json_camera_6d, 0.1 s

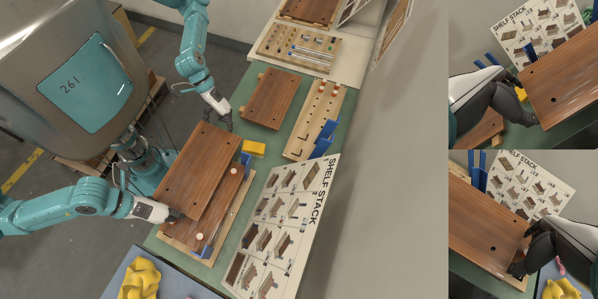R -161 174 663, 18 24 95, 90 36 -26, 50, tips 16 3 124, 15 91 126, 6 43 74. L -19 -80 778, -3 62 79, -89 -38 26, 50, tips 15 -3 124, 15 -91 126, 6 -44 74. Base. Camera 808, -6 -45 -89
{"right": {"position": [-0.161, 0.174, 0.663], "rotation": [0.409, -0.899, 0.154, 0.895, 0.363, -0.259], "gripper": 0.050, "thumb": [0.016, 0.003, 0.124], "index": [0.015, 0.091, 0.126], "middle": [0.006, 0.043, 0.074]}, "left": {"position": [-0.019, -0.080, 0.778], "rotation": [-0.464, 0.687, -0.560, -0.885, -0.383, 0.264], "gripper": 0.050, "thumb": [0.015, -0.003, 0.124], "index": [0.015, -0.091, 0.126], "middle": [0.006, -0.044, 0.074]}, "base": [0.000, 0.000, 0.000]}

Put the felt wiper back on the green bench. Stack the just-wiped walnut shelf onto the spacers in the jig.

{"right": {"position": [-0.157, 0.166, 0.665], "rotation": [0.398, -0.906, 0.140, 0.899, 0.355, -0.257], "gripper": 0.048, "thumb": [0.026, 0.005, 0.124], "index": [0.019, 0.091, 0.126], "middle": [0.006, 0.043, 0.074]}, "left": {"position": [-0.024, -0.075, 0.773], "rotation": [-0.476, 0.668, -0.572, -0.879, -0.392, 0.273], "gripper": 0.050, "thumb": [0.023, -0.003, 0.124], "index": [0.020, -0.090, 0.126], "middle": [0.006, -0.044, 0.074]}, "base": [0.001, -0.040, -0.002]}
